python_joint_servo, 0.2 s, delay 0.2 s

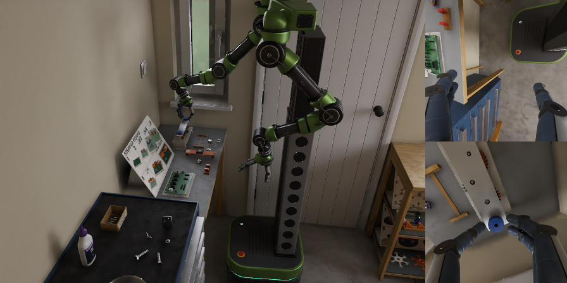R joints 20 35 36 1 -108 1, 553 -394 926, 6 -1 -100, 93 -37 6, 37, tips 0 -27 146, 12 26 147, -12 27 147. L joints -9 -54 120 4 -83 1, 115 201 927, 38 -10 -92, -92 9 -39, 126, tips 0 75 145, 12 -74 147, -12 -74 147. Torso joints 841. Base. Camera 201 1791 2083, 7 -85 -52, -100 -8 0
right.servo_j([0.358, 0.616, 0.628, 0.025, -1.882, 0.021])
right.gripper.move(0.037)
right.move_thumb(0.000, -0.027, 0.146)
right.move_index(0.012, 0.026, 0.147)
right.move_middle(-0.012, 0.027, 0.147)
left.servo_j([-0.159, -0.950, 2.097, 0.074, -1.442, 0.009])
left.gripper.move(0.126)
left.move_thumb(0.000, 0.075, 0.145)
left.move_index(0.012, -0.074, 0.147)
left.move_middle(-0.012, -0.074, 0.147)
torso.move(0.841)
base.move(0.000, 0.000, 0.000)

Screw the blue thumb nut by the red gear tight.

right.servo_j([0.253, 0.477, 0.866, -0.541, -1.712, -0.967])
left.servo_j([-0.165, -0.950, 2.097, 0.075, -1.441, 0.015])
